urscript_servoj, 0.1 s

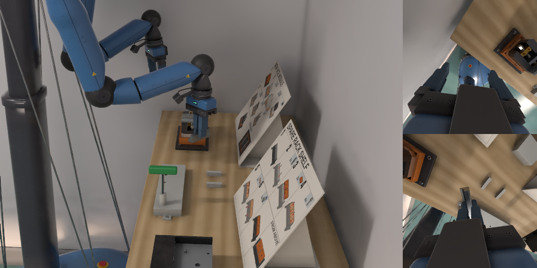R joints -19 11 97 -1 -108 -26, 475 -82 997, 0 -1 -100, 71 -71 1, 11. L joints 29 -19 137 0 -111 -1, 295 334 1051, 11 6 -99, 47 -88 0, 94. Torso joints 845. Base. Camera 499 -1695 1700, -1 92 -40, 100 3 4
servoj([-0.3328, 0.1834, 1.6957, -0.0101, -1.8778, -0.4577]) # right
rq_move(226) # right
servoj([0.5034, -0.3255, 2.3934, 0.0002, -1.9388, -0.0136]) # left
rq_move(0) # left
set_torso([0.845])
set_base([0.000, 0.000, 0.0000])

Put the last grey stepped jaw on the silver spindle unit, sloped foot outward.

servoj([-0.4471, 0.2286, 1.6703, -0.0001, -1.9000, -0.1917]) # right
rq_move(255) # right
servoj([0.5040, -0.3255, 2.3932, 0.0011, -1.9386, -0.0139]) # left
set_base([0.000, 0.000, -0.0001])
